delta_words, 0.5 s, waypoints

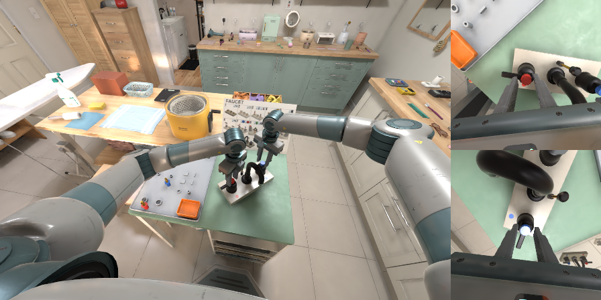R 190 653 502, 0 100 0, -69 0 72, 38. L 31 654 397, 0 100 0, 64 0 77, 38. Base. Head 10 48. Camera 777, 0 75 67, 100 0 0

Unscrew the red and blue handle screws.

R down 1 cw 74 L right 0 tipnear 1 cw 73 B500500500
